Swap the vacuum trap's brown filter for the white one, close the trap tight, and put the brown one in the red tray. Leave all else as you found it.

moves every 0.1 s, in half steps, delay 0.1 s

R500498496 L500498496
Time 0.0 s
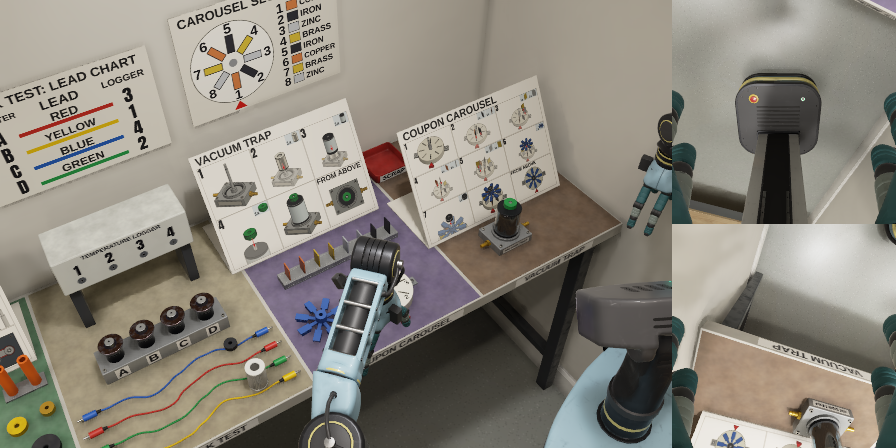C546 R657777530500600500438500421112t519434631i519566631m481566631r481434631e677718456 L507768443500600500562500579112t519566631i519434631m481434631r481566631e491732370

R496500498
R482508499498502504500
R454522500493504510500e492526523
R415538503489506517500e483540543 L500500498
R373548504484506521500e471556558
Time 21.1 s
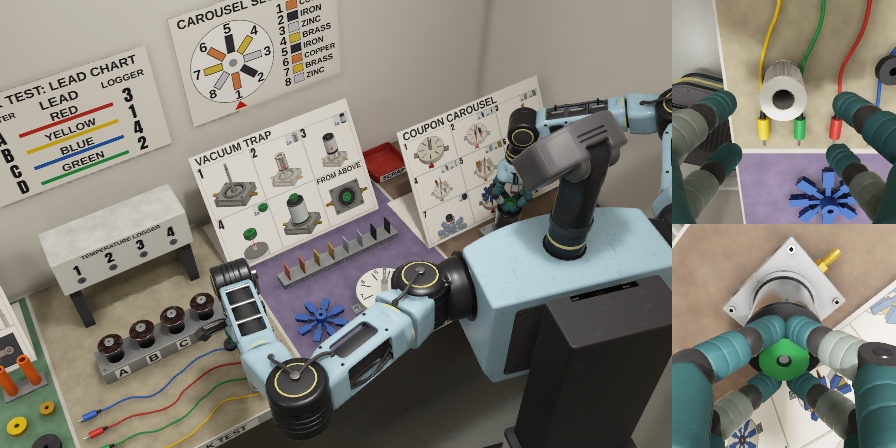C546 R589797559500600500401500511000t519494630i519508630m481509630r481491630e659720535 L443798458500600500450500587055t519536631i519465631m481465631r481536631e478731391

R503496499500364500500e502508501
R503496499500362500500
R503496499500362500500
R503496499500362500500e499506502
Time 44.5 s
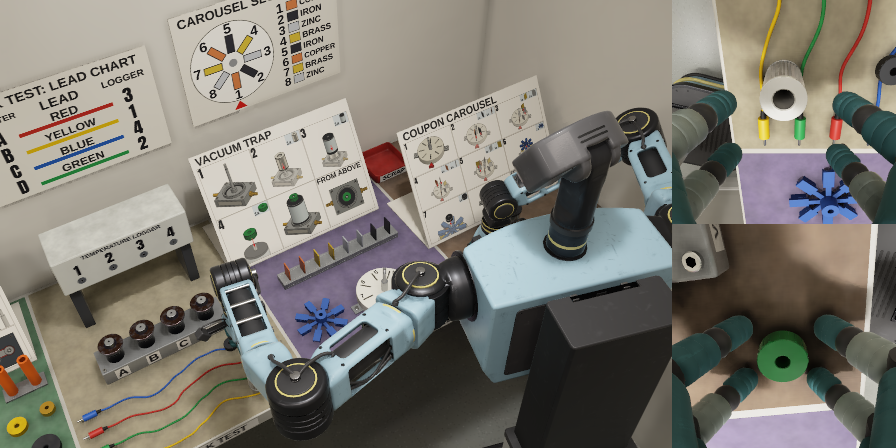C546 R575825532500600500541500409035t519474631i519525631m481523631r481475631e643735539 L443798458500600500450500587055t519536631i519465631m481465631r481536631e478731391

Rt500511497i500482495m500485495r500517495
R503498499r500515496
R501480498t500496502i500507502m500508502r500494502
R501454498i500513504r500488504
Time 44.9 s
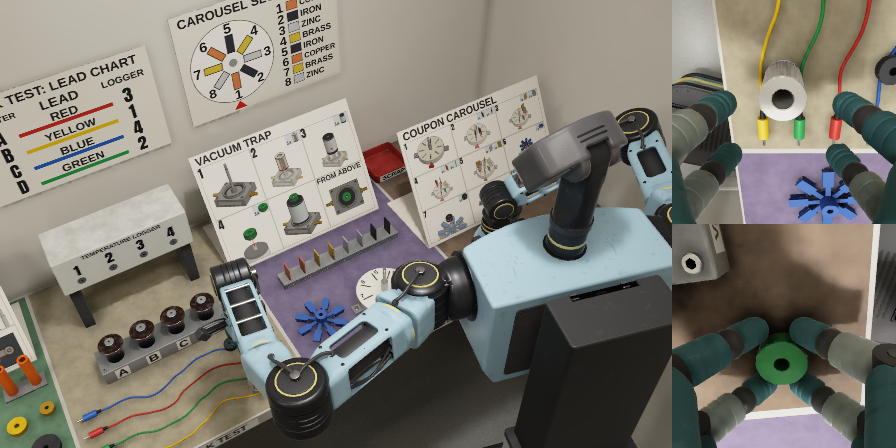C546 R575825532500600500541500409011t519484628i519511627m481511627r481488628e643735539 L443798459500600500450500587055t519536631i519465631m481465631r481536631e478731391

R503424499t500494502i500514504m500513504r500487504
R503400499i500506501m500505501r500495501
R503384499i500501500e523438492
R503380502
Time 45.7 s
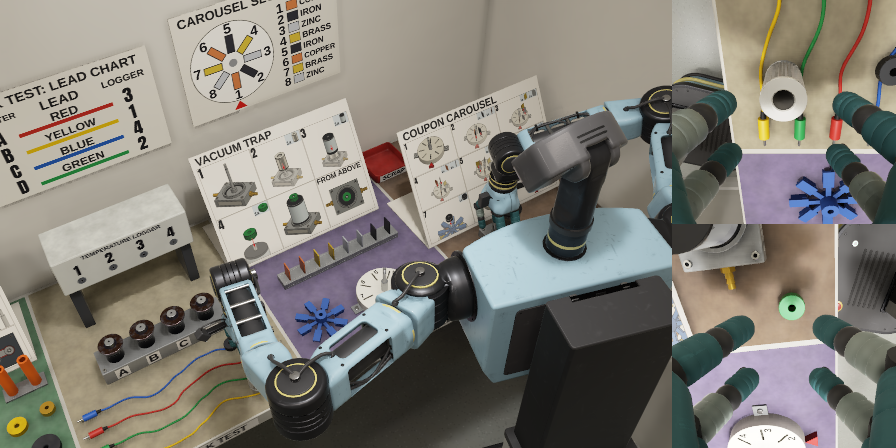C546 R577792536500600500541500409037t519473631i519526631m481526631r481474631e651720537 L443798458500600500450500587055t519536631i519465631m481465631r481536631e478731391

R557482602i500509500e540500491
R557496602
R546508581
R533518556
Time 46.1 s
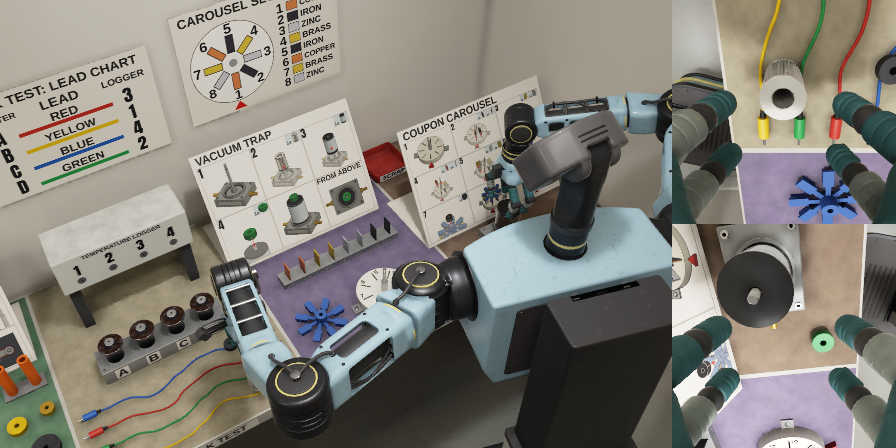C546 R586789554500600499541500409059t519462631i519537631m481537631r481462631e659720535 L443798459500600500450500587055t519536631i519465631m481465631r481536631e478731391

R520516530
hold
hold
hold
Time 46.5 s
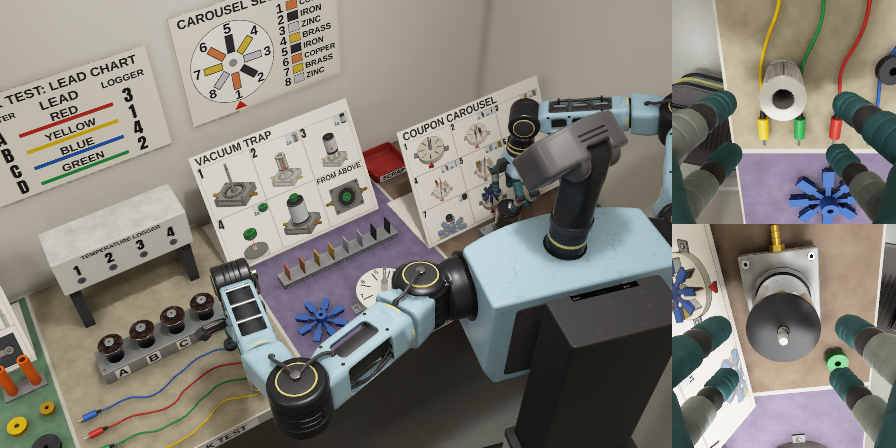C546 R589791559500600500541500409059t519462631i519538631m481538631r481462631e660722535 L443798458500600500450500587055t519536631i519465631m481465631r481536631e478731391

hold
R501516498t500503500i500496500m500496500r500504500
R501534498t500506499i500490499m500490499r500510499
R501552498t500503500i500496500m500496500r500504500
R501558498t500505500i500495500m500496501r500504500
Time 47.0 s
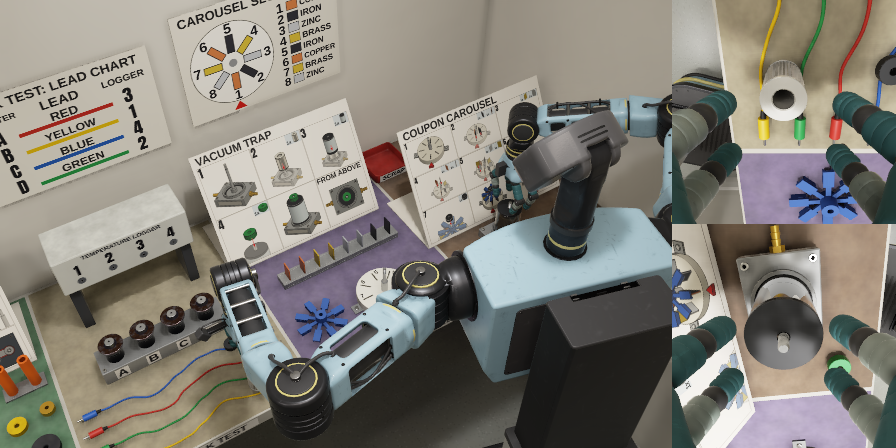C546 R589795559500600500541500409050t519466631i519532631m481532630r481467631e660723535 L443798458500600500450500587055t519536631i519465631m481465631r481536631e478731391

R503552499t500505500i500495500m500496501r500505500
R501538498t500505500
R504522498t500501500i500499500m500499500r500501500
Rt500504500i500492499m500493499r500507499
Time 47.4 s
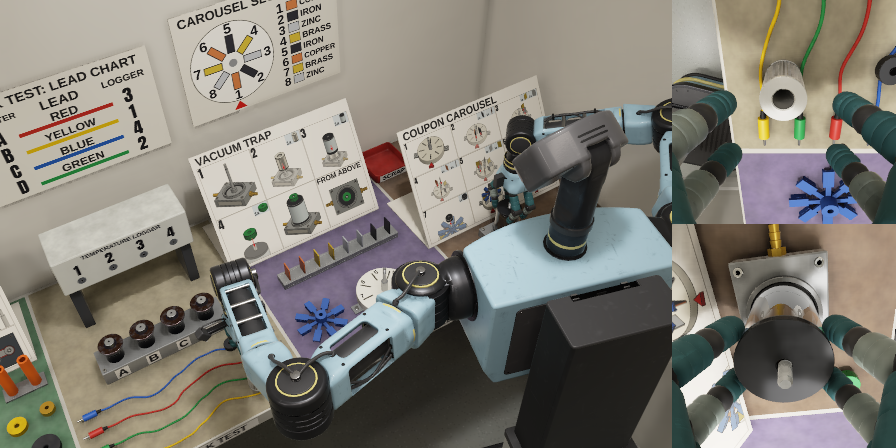C546 R589803559500600500541500409044t519470631i519530631m481530631r481470631e659727536 L443798458500600500450500587055t519536631i519465631m481465631r481536631e478731391

Rt500508499i500486497m500486497r500514498
Rt500511498i500482496m500483496r500518496
hold
R501500498m500484496e497496501
R501484498e498486499
R501462498
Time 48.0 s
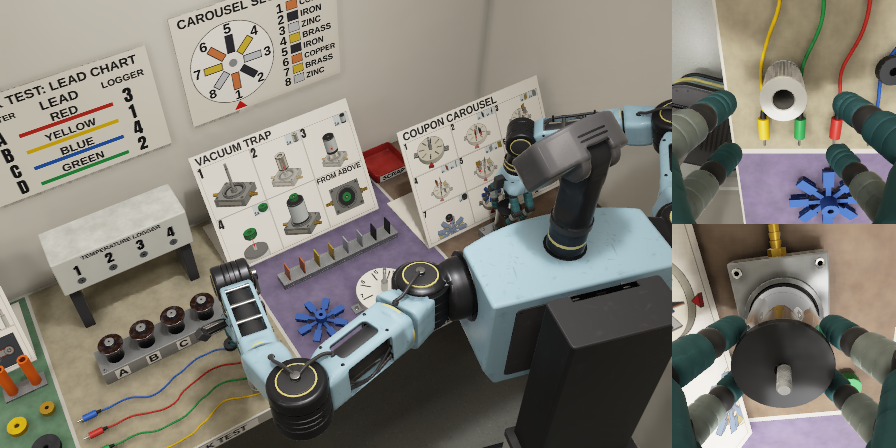C546 R589804559500600500541500409041t519471631i519528631m481529631r481471631e659728536 L443798458500600500450500587055t519536631i519465631m481465631r481536631e478731391

R503428499
R501400498
R492382493e501452489
R478380485e486450492
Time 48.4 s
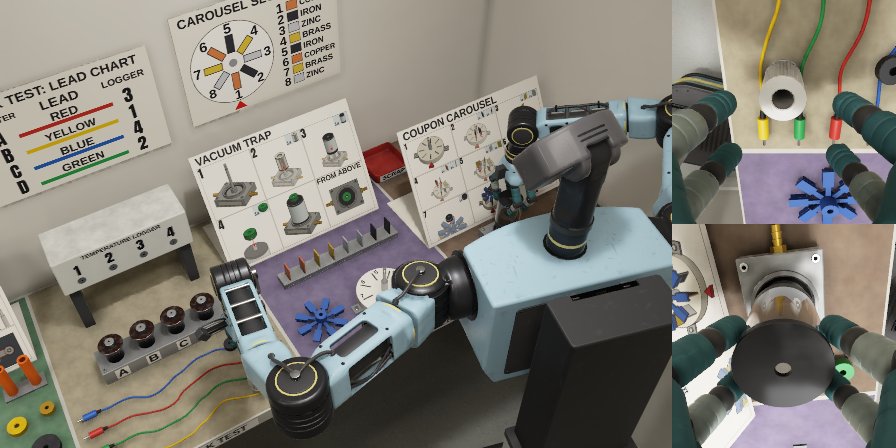C546 R589794559500600500541500409041t519471631i519528631m481529631r481471631e660723535 L443798459500600500450500587055t519536631i519465631m481465631r481536631e478731391

R448406470e459456500
R416440457e429468508
R395482447e410486513
R390516442e401500512
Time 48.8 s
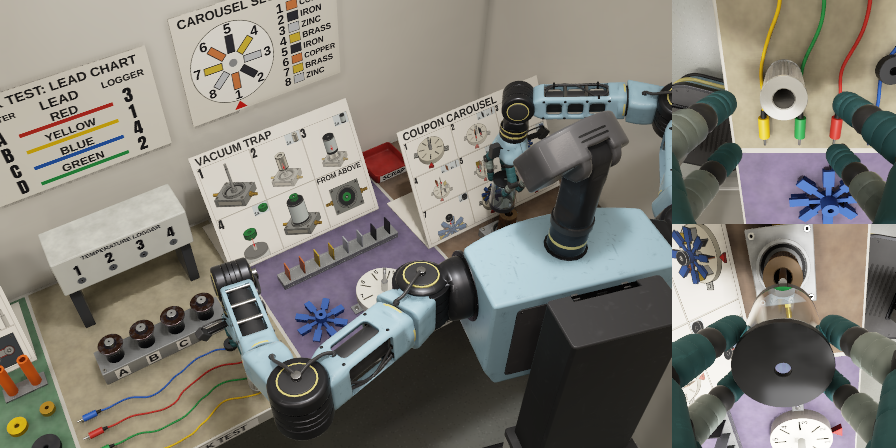C546 R581777555500600500541500409041t519471631i519528631m481529631r481471631e655715535 L443797458500600500450500587055t519536631i519465631m481465631r481536631e478731391

R407556449e415520511
R431588460e430536510
R463614476e455550511
R484624488e469556510
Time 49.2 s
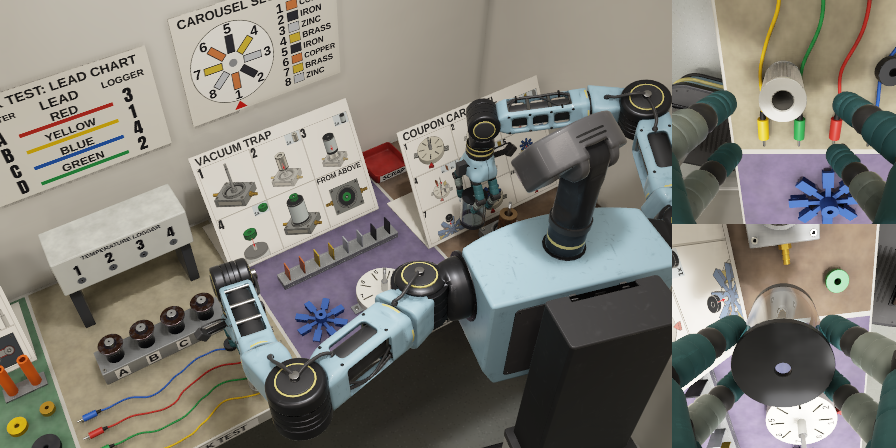C546 R564784547501600500541499409041t519471631i519528631m481529631r481471631e639718537 L443798458500600500450500587055t519536631i519465631m481465631r481536631e478731391

R498616496e482552508
R501598498e485546505
R504572498e494534503
R504550498e495522501
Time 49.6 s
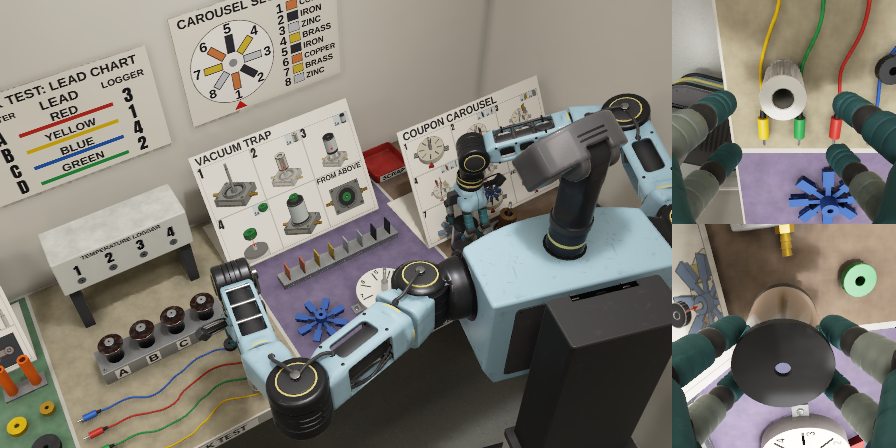C546 R561804546501600500541499409041t519471631i519528631m481529631r481471631e634726538 L443798459500600500450500587055t519536631i519465631m481465631r481536631e478731391

R505526499e497512501
hold
hold
hold
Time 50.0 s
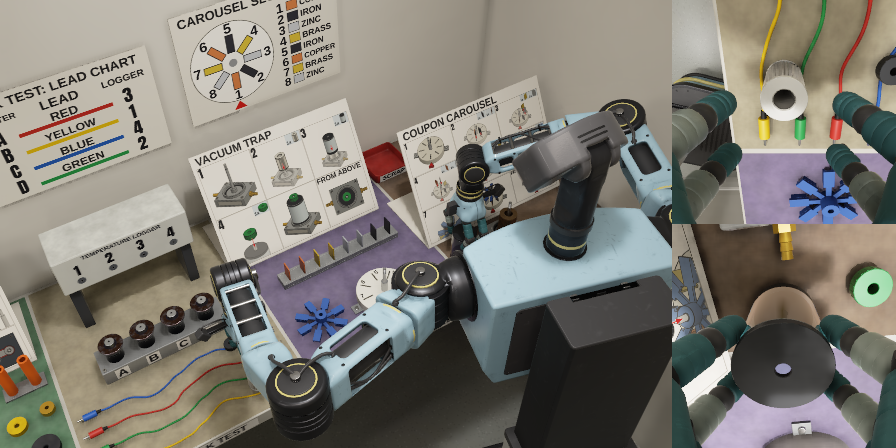C546 R561810545500600500541500409041t519471631i519528631m481528631r481471631e633729539 L443798458500600500450500587055t519536631i519465631m481465631r481536631e478731391

Rt500507498i500488497m500488497r500512497
R503508499t500502499i500496499m500496499r500504499
Rt500499500i500501500m500501500r500499500
Rt500497500i500503500m500503500r500497500
Rt500495500i500505500m500505500r500495500
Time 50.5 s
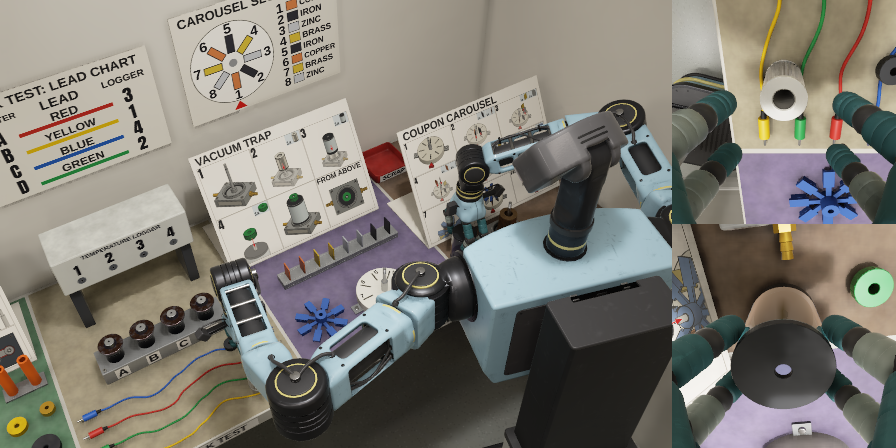C546 R561810545500600500541500409044t519470630i519530631m481530631r481469631e633729539 L443798458500600500450500587055t519536631i519465631m481465631r481536631e478731391

Rt500490500i500510500m500510500r500490500
Rt499493500r500492500
Ri500505500m500505500r500496500
hold
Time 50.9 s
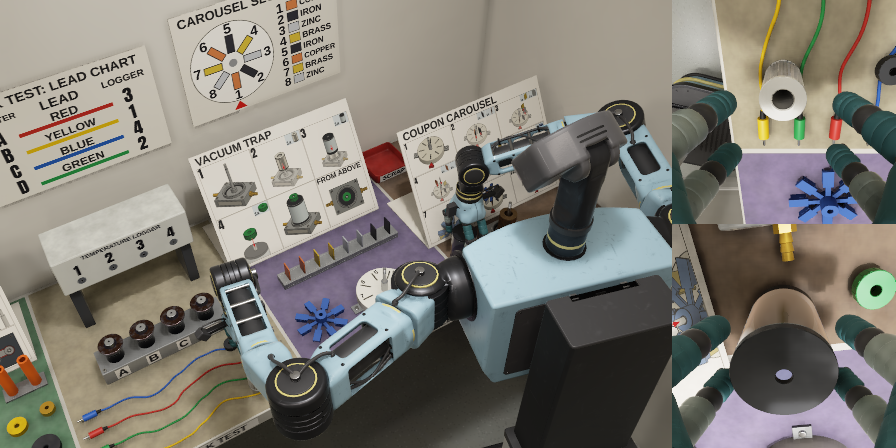C546 R561811545500600500541500409061t519461631i519539631m481539631r481461631e633730539 L443798458500600500450500587055t519536631i519465631m481465631r481536631e478731391

hold
R503496499
R503480499
R503456499
R503426499
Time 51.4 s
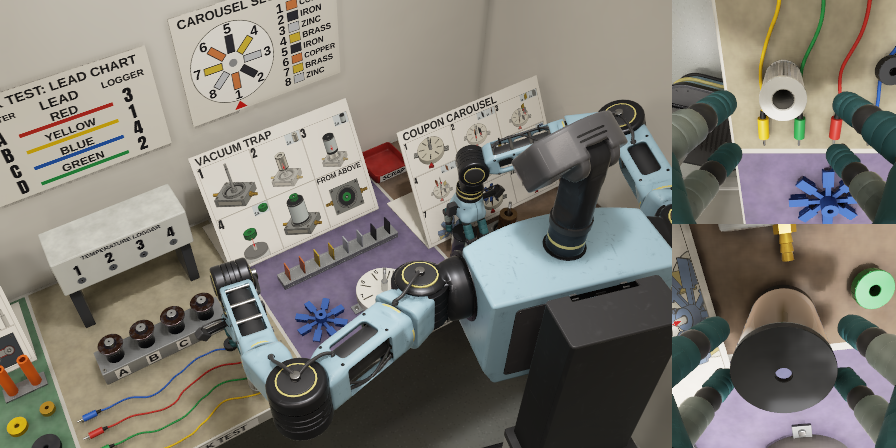C546 R562810545500600500541500409062t518461630i519539631m481539631r481461631e633729539 L443798459500600500450500587055t519536631i519465631m481465631r481536631e478731391

R506404501
R526400510e533452494
R552412523t500501500i500499500m500499500r500501500e552456493
R579442536t500505500i500494500m500494500r500507500e573472493
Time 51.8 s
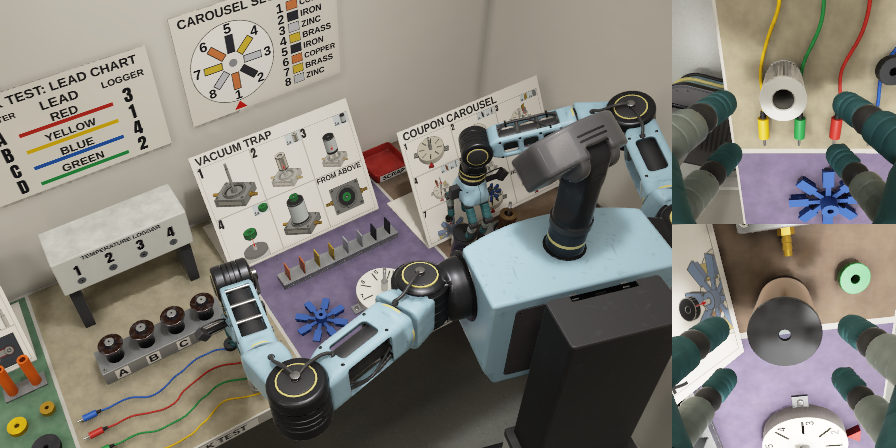C546 R563796546500600500541500409062t518461630i519539631m481539631r481461631e637723538 L443798458500600500450500587055t519536631i519465631m481465631r481536631e478731391

R598470547t500503500i500497500m500497500r500503500e586488491
R606490552t500505500i500493500m500493500r500507500e589500489
R605500551t500500501i500501500m500500501r500499500e584506486
R584512539i500501500m500501500e562512489
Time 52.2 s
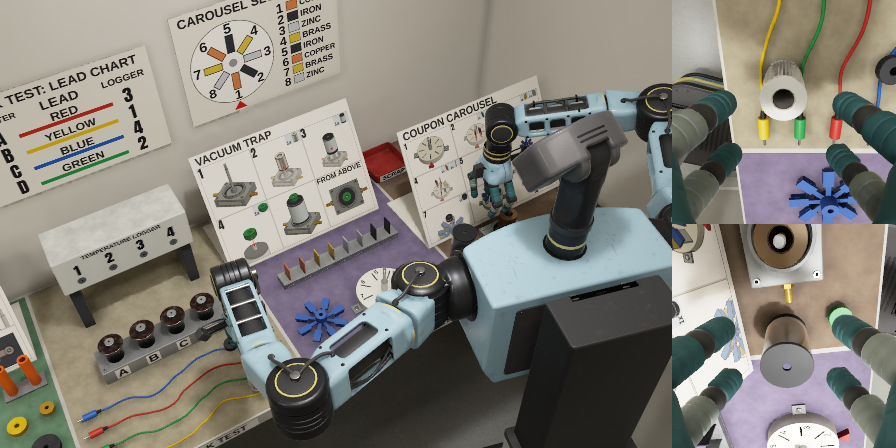C546 R577788553500600500541500409054t518465630i519535631m481535631r481465631e651719537 L443798458500600500450500587055t519536631i519465631m481465631r481536631e478731391

R558522524e539512492
R530520512
hold
R504502500
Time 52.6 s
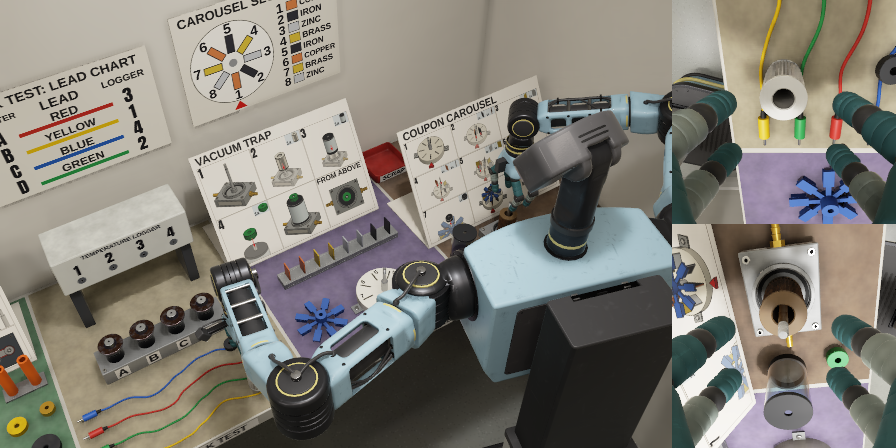C546 R589791559500600500541500409055t518464631i519536631m481536631r481464631e660721535 L443798458500600500450500587055t519536631i519465631m481465631r481536631e478731391

hold
hold
R504522498t500505499i500495500m500495500r500505500 L507520499t500495500i500505500m500505500r500495500
R504546500 L509546500501500498500
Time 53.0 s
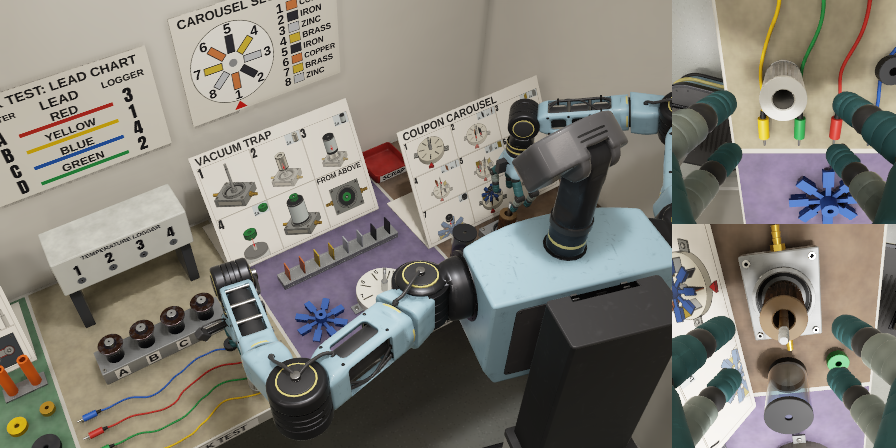C546 R589792559500600500541500409055t518464631i519536631m481536631r481464631e660721535 L443798458500600500450500587055t519536631i519465631m481465631r481536631e478731391

R504572500t500505500i500495500m500495500r500505500 L509572500t500495500i500505500m500505500r500495500e492508507
R503584499t500505500i500495500m500495500r500505500e491536508 L505582499t500495500i500506500m500506500r500495500
R501574498t500504500i500495500m500495500r500505500e492528507 L504572498t500495500i500506500m500506500r500495500e488510514
R502554497t500505500i500495500m500495500r500505500e493520505 L503554499t500495500i500506500m500506500r500495500
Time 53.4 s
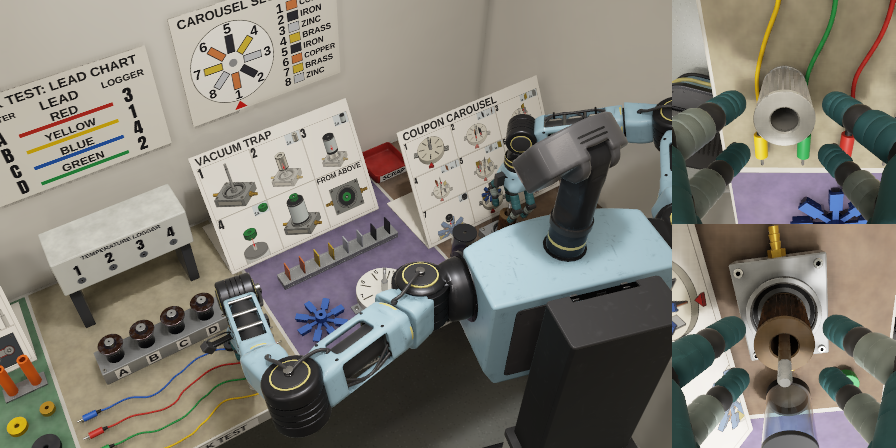C546 R589804559500600500541499409042t518471631i519530631m481530631r481470631e659726536 L444810459501600500450501587042t519529631i519471632m481471632r481530631e477732393

R504530498501500503500t500505500i500495500m500495500r500505500e496512502 L503530499t500495500i500506500m500506500r500495500
R504514498t500504500i500495500m500495500r500505500 Lt500495500i500506500m500506500r500495500
Rt500504500i500495500m500495500r500505500 Lt500495500i500506500m500506500r500494500
Rt500504500i500495500m500495500r500505500 Lt500495500i500506500m500506500r500495500
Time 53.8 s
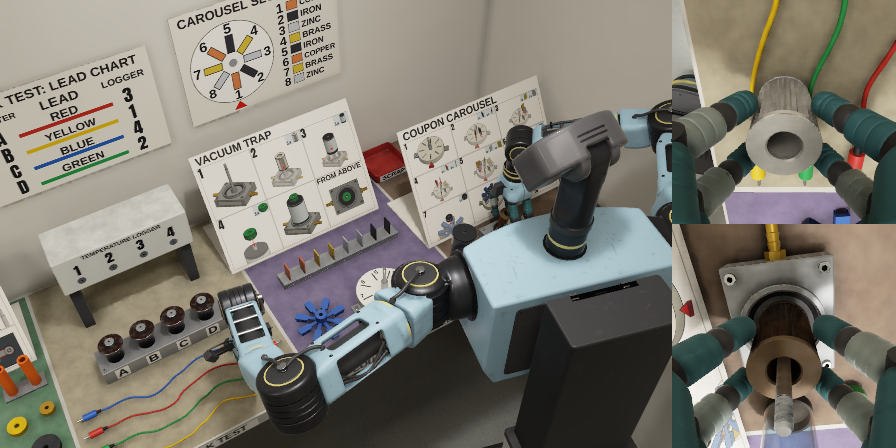C546 R589809559500600500541500409031t518477631i519524631m481524631r481476631e658729537 L444816459501600500450500587029t519523631i519478632m481478632r481524631e475733394

Rt500504500i500495500m500495500r500504500 Lt500499500i500502500m500506500r500494500
Rt500504500i500495500m500495500r500505500 L501494498i500501499m500501499r500494499
Rt500501500i500498500m500498500r500502500 L501474498t500496499i500506498m500505498r500496499
R503496499t500504499i500493498m500493498r500507498 L503448499t500492497i500511496m500510496r500492497
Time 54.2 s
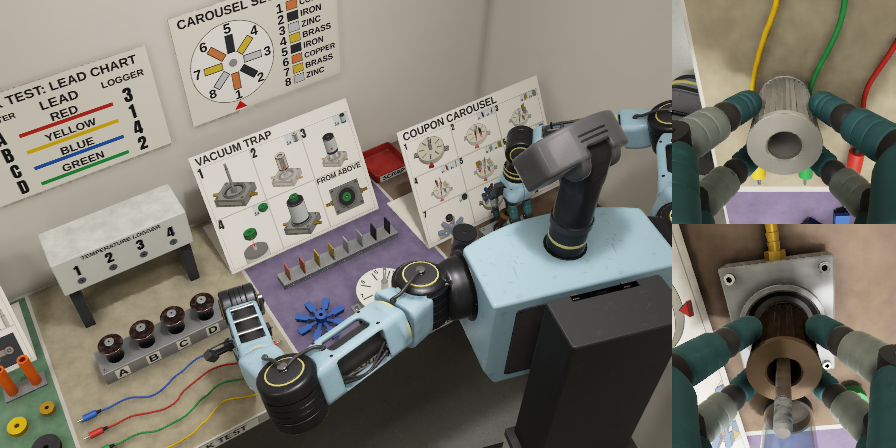C546 R589809559500600500541500409024t518480631i519520632m481521632r481479631e658729537 L444815459501600500450500587026t519522632i519479632m481480632r481520632e475733394

R503480499t500507498i500488496m500488496r500511496 L504412498i500512496m500512496r500491497e517498482
R503460499t500508497i500487495m500486495r500513495 L506386501500498500500t500492498i500513496m500513496r500490497
R503430499 L518374508500496500500t500492498i500514496m500513496r500489497
R502408497 L536376521500492500500t500491497i500515495m500514495r500488495
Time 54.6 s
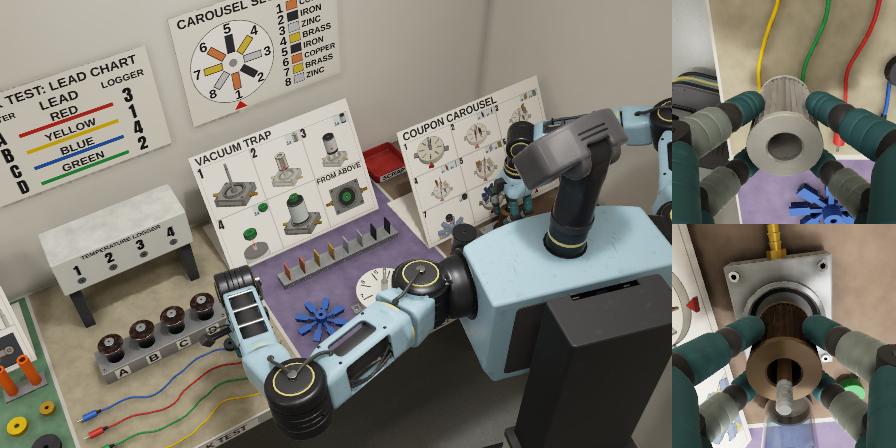C546 R589805559499600500541500409021t518481631i519518631m481519631r481480631e659727536 L444800459500600500449500586023t519520631i519481631m481482631r481519631e478732391

R501386498 L562396540500486500500i500514495e491500511
R505376503e508454486 L585422557500482500500r500487495e476504521
R516380521500502500500e508454486 L602454567498478499500e466506536
R528394544498504499500e507458488 L610476574499474497500e456500549
